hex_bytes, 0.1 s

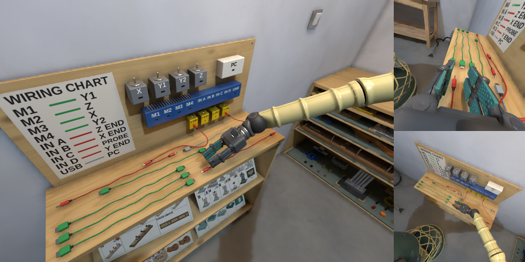R 58 524 463, -79 42 -44, -48 2 88, 32. Camera 1387, 0 64 77, 100 -1 0

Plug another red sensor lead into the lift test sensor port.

7F880381683B8747C9B61
